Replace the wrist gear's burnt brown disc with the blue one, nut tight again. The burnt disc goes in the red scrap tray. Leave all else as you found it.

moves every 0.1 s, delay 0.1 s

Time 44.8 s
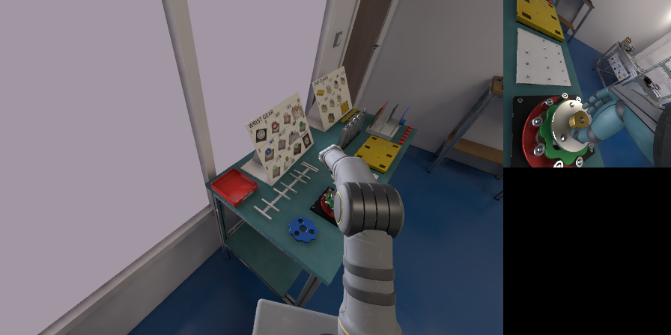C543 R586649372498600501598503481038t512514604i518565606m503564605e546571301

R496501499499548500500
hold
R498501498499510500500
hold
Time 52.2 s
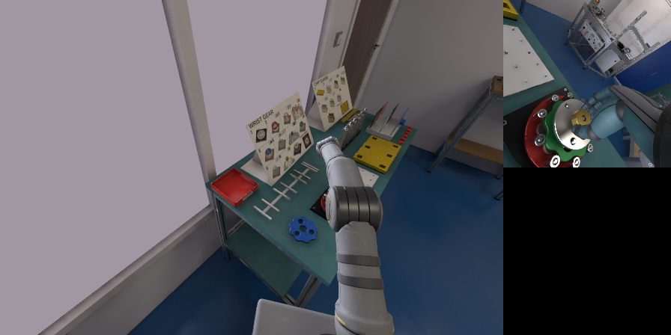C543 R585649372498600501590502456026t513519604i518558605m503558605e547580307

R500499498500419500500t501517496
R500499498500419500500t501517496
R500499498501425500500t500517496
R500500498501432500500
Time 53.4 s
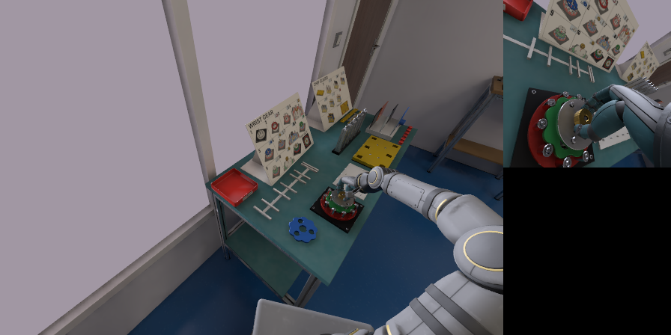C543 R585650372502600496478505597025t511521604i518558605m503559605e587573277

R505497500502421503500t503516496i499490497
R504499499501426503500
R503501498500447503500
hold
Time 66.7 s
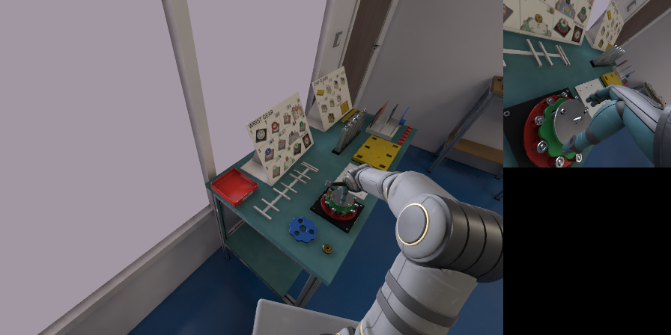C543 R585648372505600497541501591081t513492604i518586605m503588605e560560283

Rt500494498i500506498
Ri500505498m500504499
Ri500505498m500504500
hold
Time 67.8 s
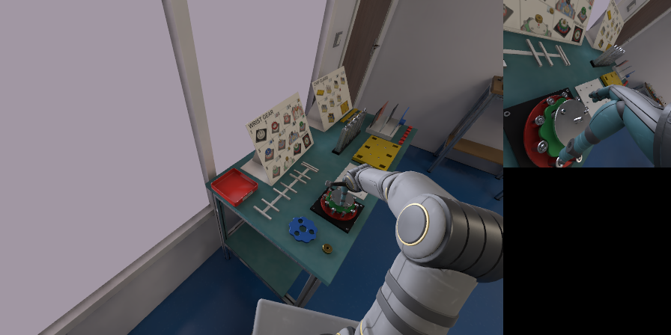C543 R585648372505600497541501591081t513485601i519597601m504598604e560560283

R501488501501500501500
R501498501
R501506500
R500508500
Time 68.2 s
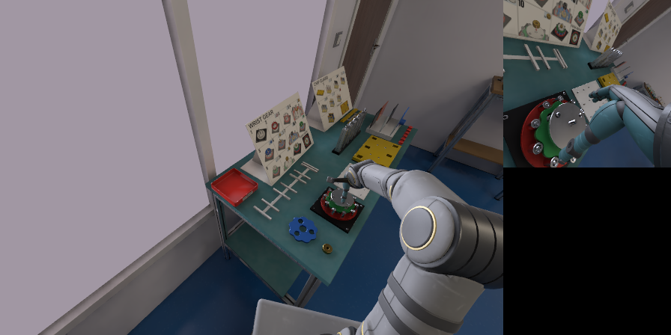C543 R585644372504600498541500591081t513485601i519597601m504598604e560559281

hold
hold
hold
hold
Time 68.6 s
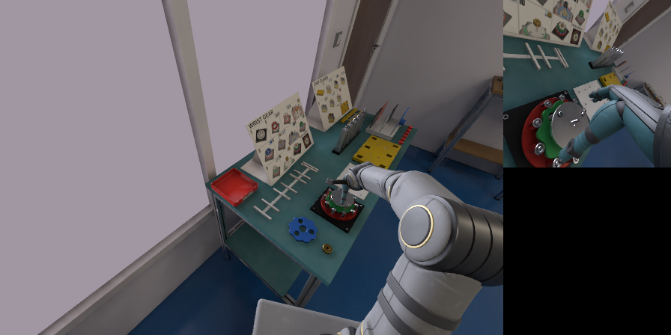C543 R585646372504600498541500591081t513485601i519597601m504598604e560560282

R501508500
R501515500499500500500
R501519500
R501519500
R501516500
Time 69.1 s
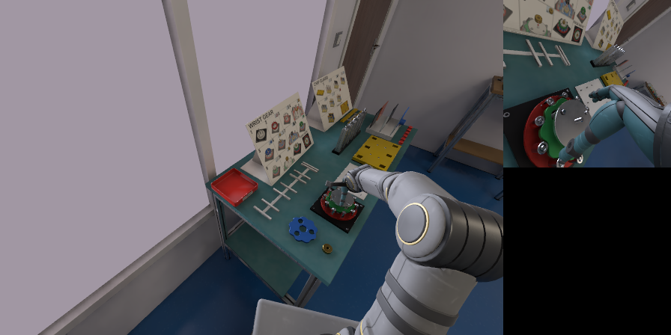C543 R585649372504600497541501591081t513485601i519597601m504598604e560561284

R501513500
hold
R500504500
Rt500501500
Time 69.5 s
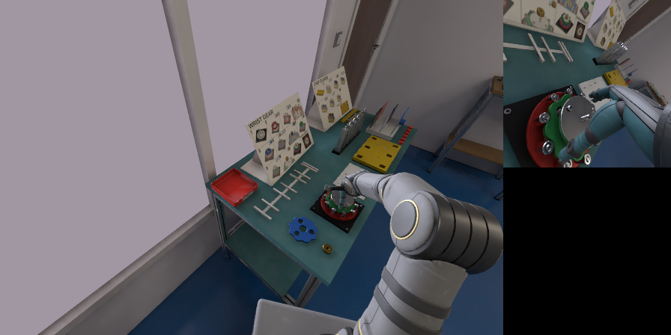C543 R585654372504600497541501591081t513485601i519597601m504598604e560562286

hold
hold
Rt500502501
Rt499510503i499490504m500489501
Ri499488504m500486501
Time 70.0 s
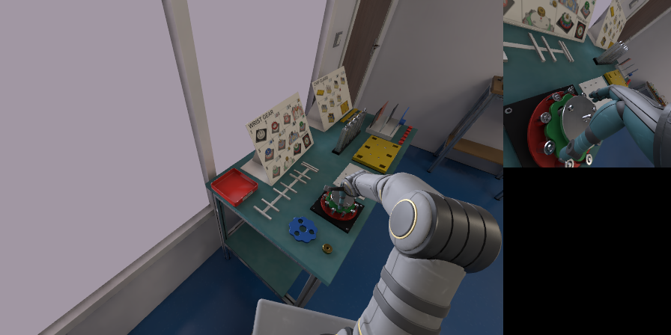C543 R585654372504600497541501591081t513488603i518594602m504596605e560562286

hold
Rt500503501i500494501
Rt500506501m499500500
Rt500511502i500494502m500498501
Rt500517502i499491502m500496500
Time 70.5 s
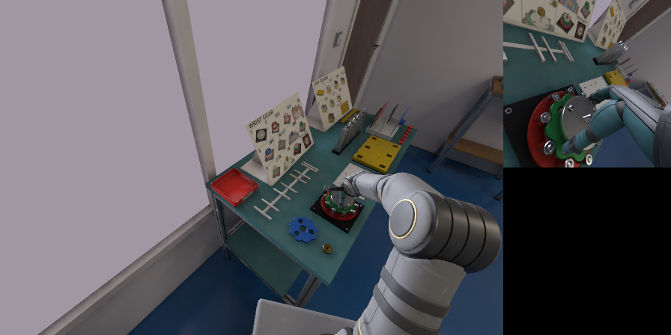C543 R585654372504600497541501591080t513493604i518585605m504586605e560562286

Rt500517502i499490502
Ri499489502m500495500
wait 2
R501496500
R500492500
R500487500
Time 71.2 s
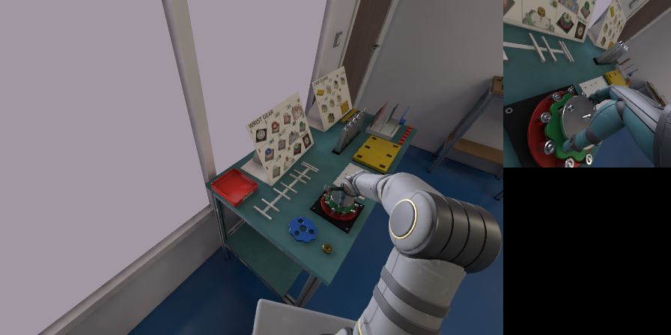C543 R585654372504600497541501591078t513495604i518585605m503586605e560562286

R500484500
R500480500
R498477500
R491471499500501500500
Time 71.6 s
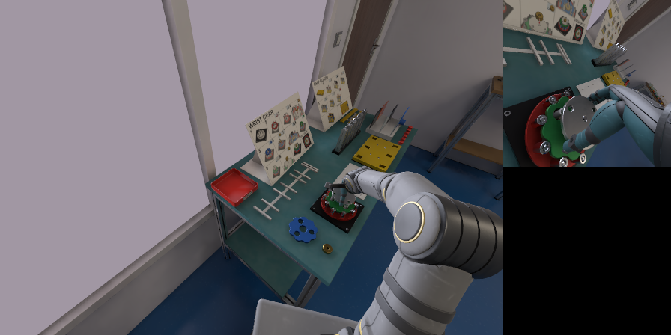C543 R585649372504600497541501591078t513495604i518585605m503586605e560561284

R481467499500502500500
R464472499500503500500
R448482499500504500500
R437491498500504500500
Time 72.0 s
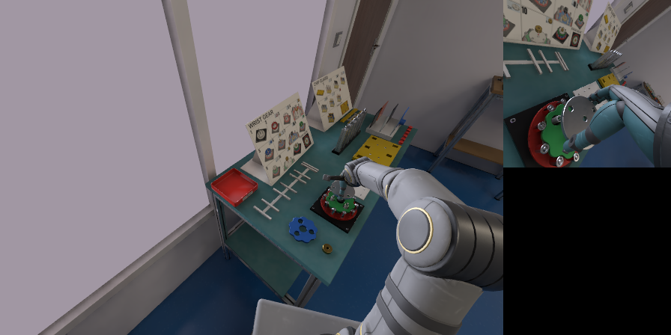C543 R580640372504600497543501590078t513495604i518585605m503586605e557558280

R432496497500505500500
R431498497500505500500
R430500497500505500500
R431500498500505500500e484502507
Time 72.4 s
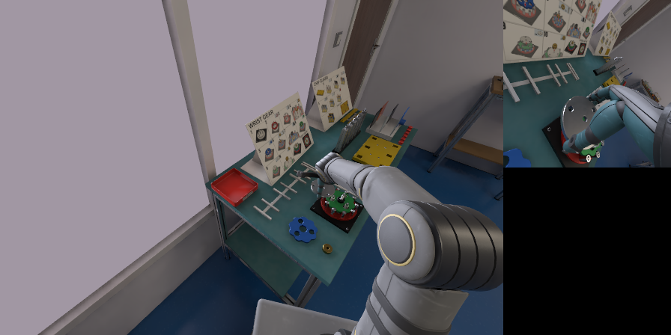C543 R559638371504600497547501588078t513495604i518585605m503586605e548556278

R431500499500505500500
R431500500500505500500
R431503500500504500500
R433512500500504500500t499516502m501495501
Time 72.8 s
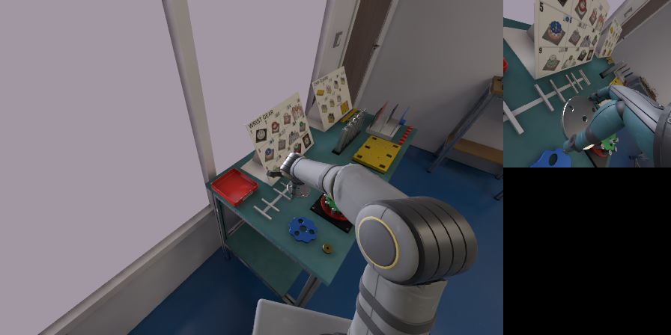C543 R537638371504600497552501585078t513495604i518585605m503586605e543556281

R438522499500504500500
R452538499
R468551499500502500500
R483557500
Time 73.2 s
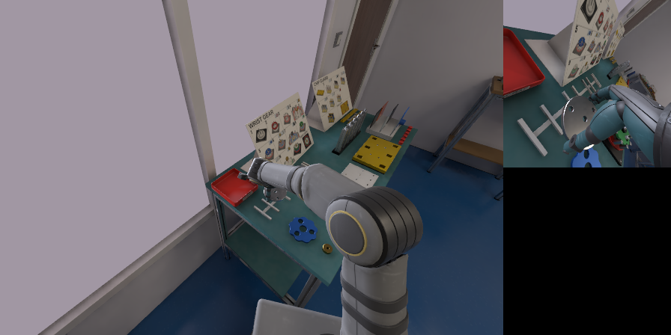C543 R517644371504600496556501583078t512495604i518585605m504586605e536561288

R493554500
R499544500
R501533500
R502523500
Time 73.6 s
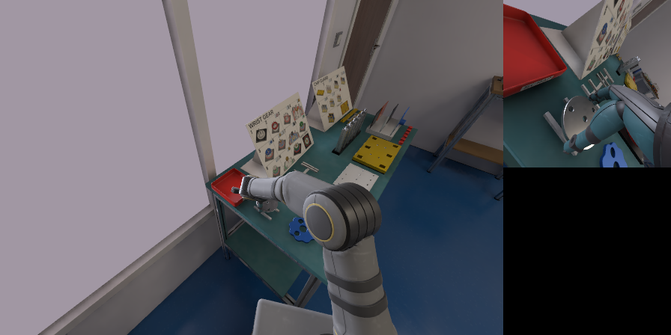C543 R513663371504600496557501582078t512495604i518585605m504586605e531569297

R501516500
Rt502515502
R501504500
hold
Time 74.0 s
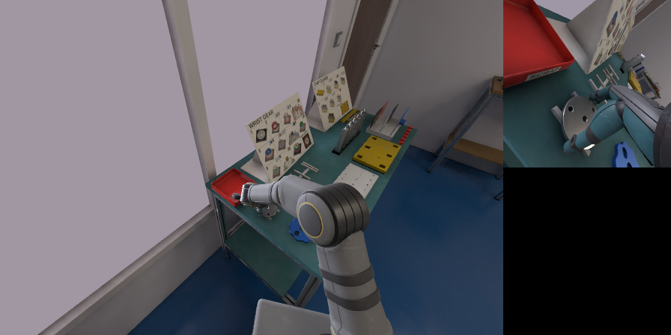C543 R513668371504600496556501583078t512495604i518585605m504586605e530571298

hold
Rt500495499i500504499m500506499
Rt500493498i501507497m500508498
Rt500492498i501507498
Rt499492497i501507497m500506499
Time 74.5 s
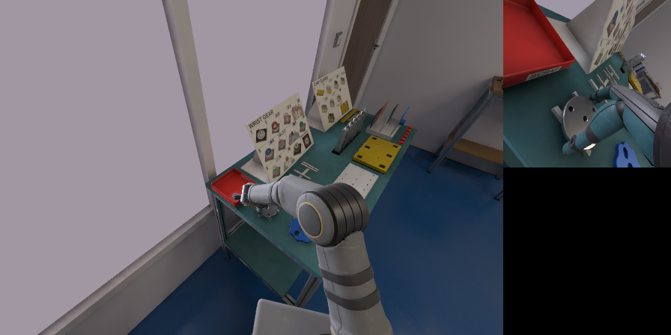C543 R513668371504600496556501583081t512491604i518588604m504590605e530571299

Rt500495498m500503500
Rt501498499i500503498m500502500
Rt501501500m500502500
Ri500503498
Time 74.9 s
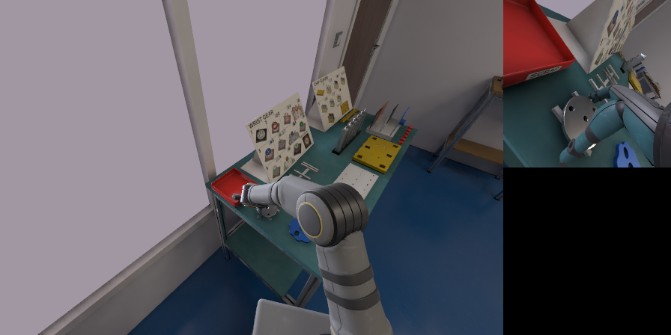C543 R513669371504600496556501583081t512484601i519592603m504596604e530571299

Rt500502501m500502500
Rt500503501
Rt500502501
Rt501500500
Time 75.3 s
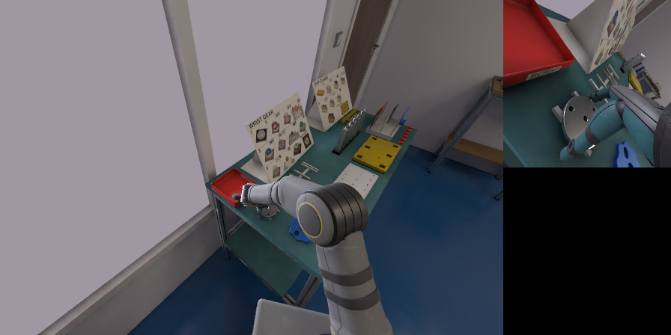C543 R513668371504600496556501583081t512487602i519592603m504598604e530571299

hold
Rt500499500
Rt499499499i500504498
R501495500
R501489500t500499500
R501479499t500499500
R503472499
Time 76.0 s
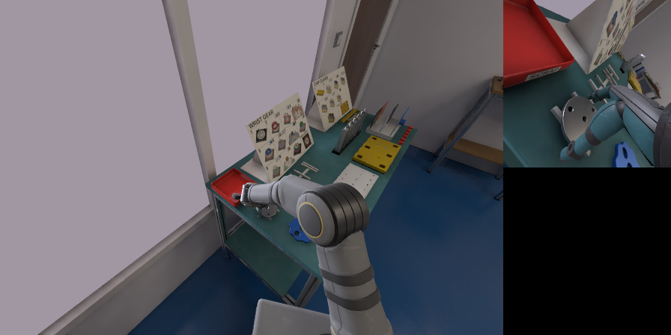C543 R513667371504600496556501583081t512486602i518593603m504598604e531570298

R514473498500499500500
R526478498500498500500
R531486498499497500500e518488489
R529493499499497500500
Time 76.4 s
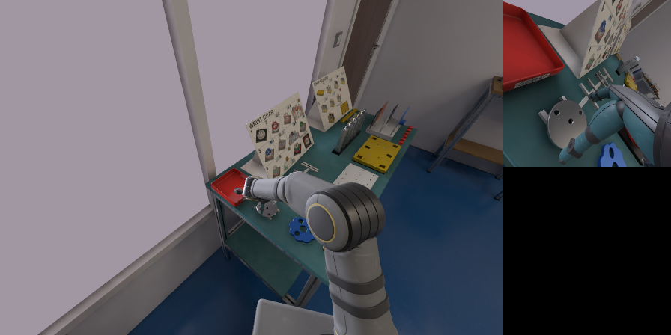C543 R516660370504600496556501583081t512485602i518594602m504598604e533566294

R520497500
hold
hold
hold
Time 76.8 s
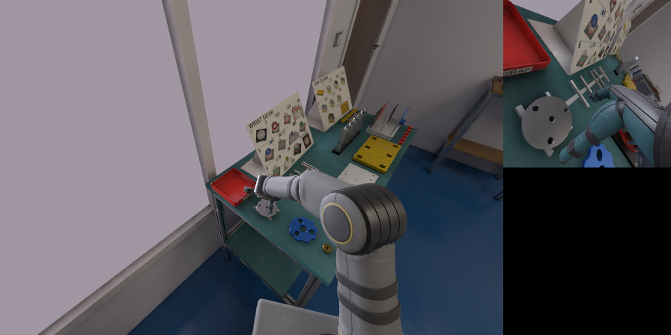C543 R523658370504600496553501585081t512485602i518594602m504598604e537564292

hold
Rt501503501i499494502m500509497
Ri500491503m500518492
Ri500483505m500518492
Ri500470503m500512494
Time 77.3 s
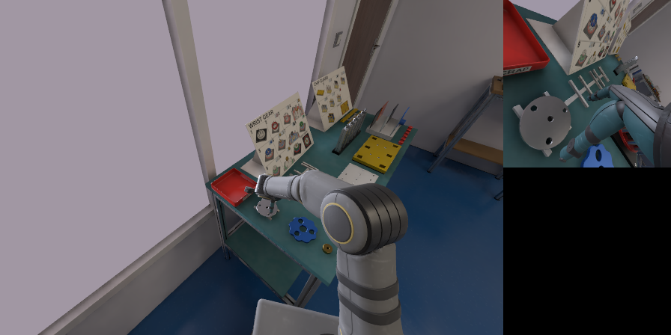C543 R523658370504600496553501585081t513487602i518587605m504607601e537564292

Ri500468500
Ri500470497
Ri499477493
Ri499484493
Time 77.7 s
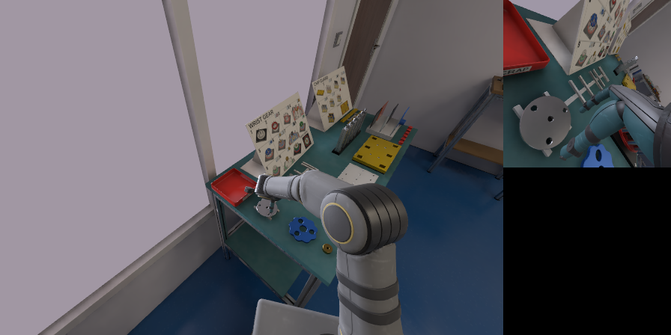C543 R523658370504600496553501585081t513488603i518551607m504619595e537564292

Ri499490494
Ri499493493
Ri499494493
Ri499495493
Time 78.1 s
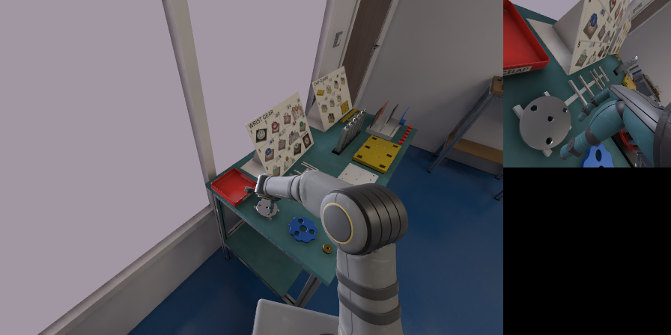C543 R523658370504600496553501585075t513488603i517533597m504619595e537564292

Ri499495492
Ri500496492
R501498500i500497492
R501490500i500498492
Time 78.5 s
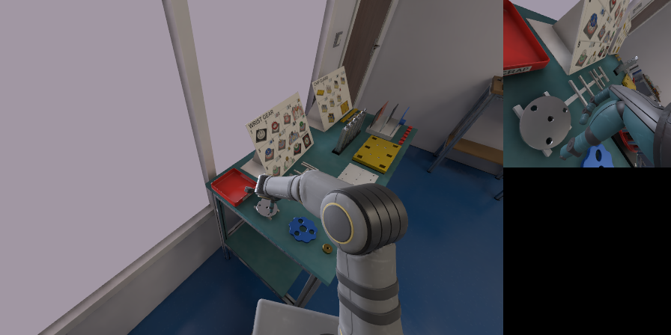C543 R523658370504600496553501585072t513488603i516527588m504619595e537564292

R501479500i500499492
R506464499i500499491
R513452498500499500500i500500491
R528450498500497501500i500501492
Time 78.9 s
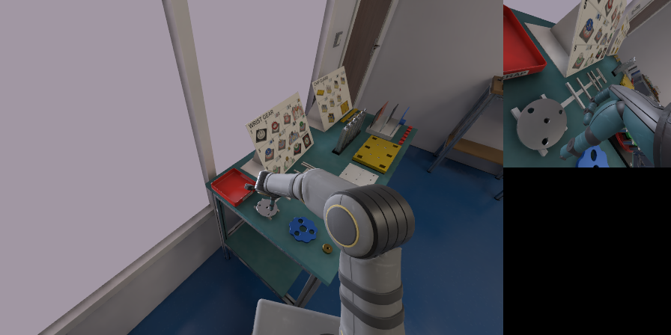C543 R524653370504600496553501585071t513488603i516525577m504619595e538562289

R542456498500495501500i500502492
R555469498499494501500i500502492
R563481498499493500500i501503492
R567490498499493500500i501503493
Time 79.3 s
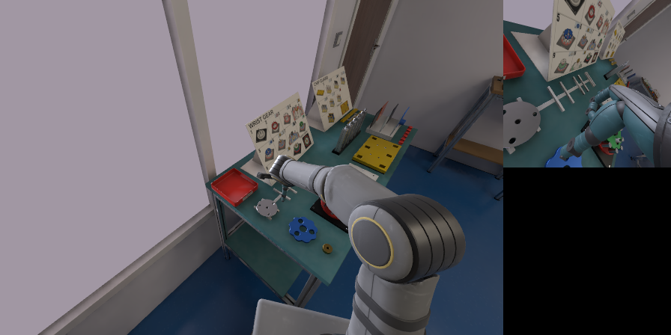C543 R534638369504600496550502587072t513488603i516527566m504619595e543556280

R569496498499492500500i501504493
R570498498500492500500i500505494
R571499498500492500500i500505495
R570500498500493500500i500504497
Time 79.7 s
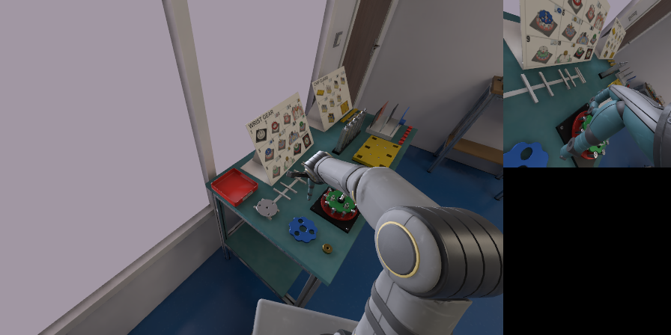C543 R555636369504600495542503591074t513488603i517531557m504619595e548554276

R568503499499493501500
R555513498499494500500
R540522498500495500500
R523526498
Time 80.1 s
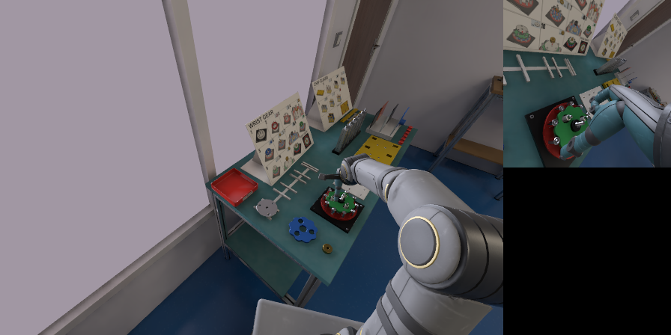C543 R576637369503600495535504594076t513488603i517535554m504619595e555556276

R512524499
R505516500
R501509500
R500503500
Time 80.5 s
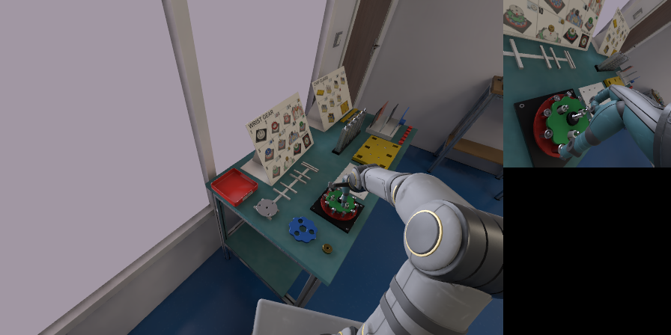C543 R582645368504600495533504594076t513488603i517535554m504619595e559558279

hold
hold
R501507500
R501514500499500501500
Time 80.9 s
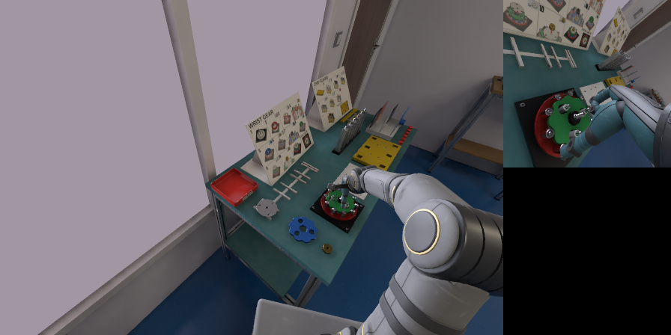C543 R582646368504600495533503594076t513488603i517535554m504619595e559558279

R501522500
R500526500
R500526500
R500523500
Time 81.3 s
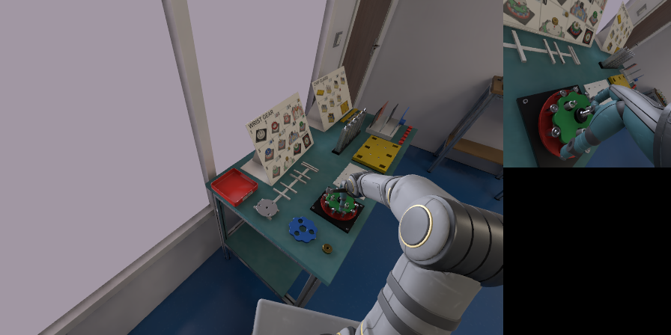C543 R582652368503600494533505594076t513488603i517535554m504619595e560559282

R501517500
R501513500
hold
hold
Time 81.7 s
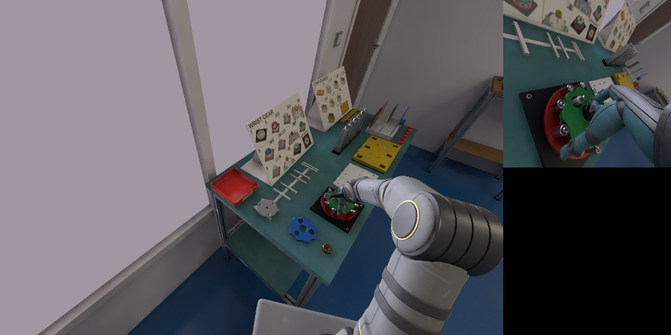C543 R582658368503600494533505594076t513488603i517535554m504619595e560561285

hold
hold
Rt499510502m500495503
R500500500t498512502m500491506
Rt499512502m499491506
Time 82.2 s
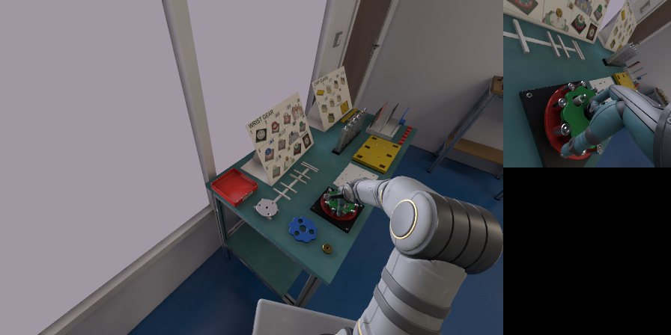C543 R582658368503600494533505594071t513493604i517535554m504616597e560562286

Rt500510501m499490506
Rt500511500m499490505
Rt500511500m500490505
Rt499512500m500490505
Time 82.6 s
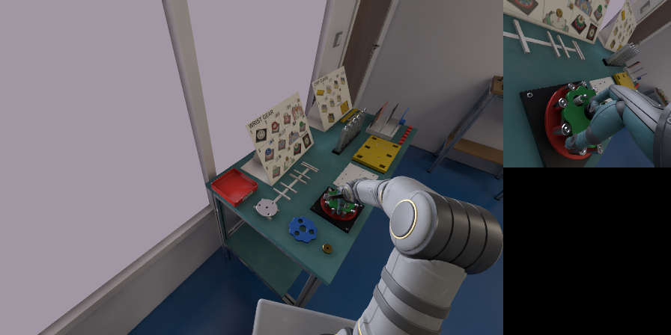C543 R582658368503600494533505594060t513500604i517535554m503609601e560562286

Rt499516500
Rt498518499
hold
Rt497517499m500489505
hold
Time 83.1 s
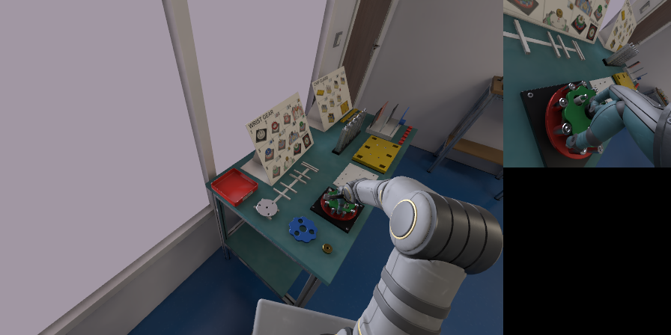C543 R582658368503600494533504594059t512501604i517535554m502610601e560562286

hold
R502496501
R502492500
R502486500
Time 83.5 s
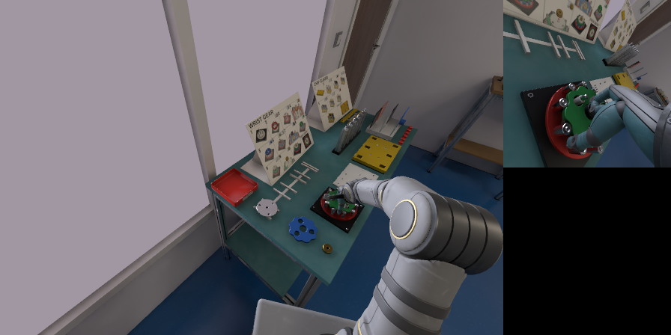C543 R582658368503600494533505594059t511501604i517535554m503610601e560562286

R501480500
R501473501
R500466502e503492483
R496459504
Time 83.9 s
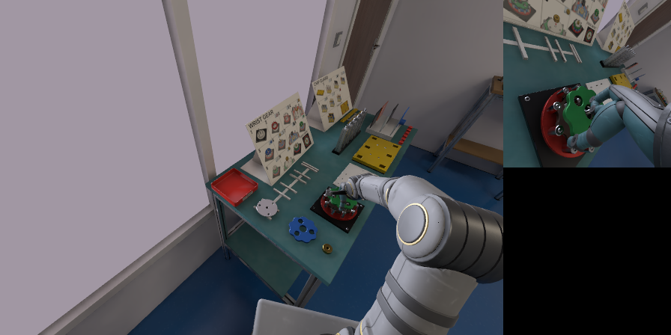C543 R582652368503600494533505594059t510502604i517535554m502611601e560560283

R488457506
R471465512
R455478517
R443490522
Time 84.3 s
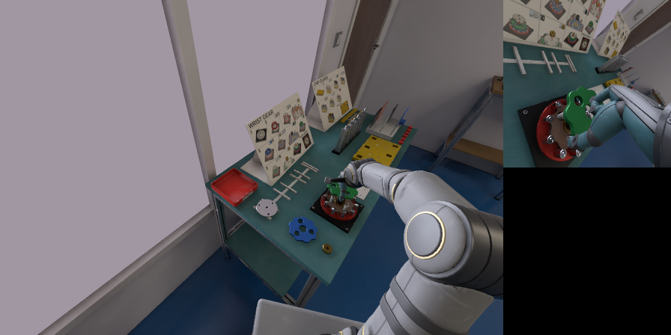C543 R575640371503600494533505594059t510502604i517535554m502611600e557557279

R438497525
R437500525501500500500
R436503525
R438511525
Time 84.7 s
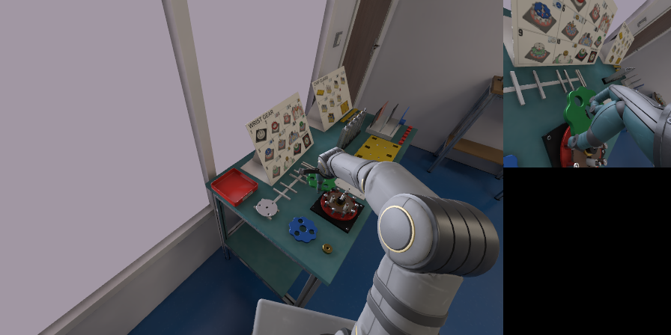C543 R558639378503600494533505594058t510502604i517535554m502611600e553558283

R443521524
R455537519501499500500
R470549512
R483555506
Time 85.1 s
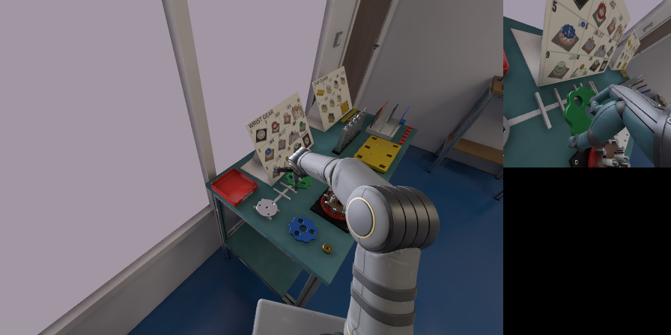C543 R541647385503600494533504594058t510502604i517535554m502611600e546563291

R492553503e490520522
R497543501
R500532500
R501522500
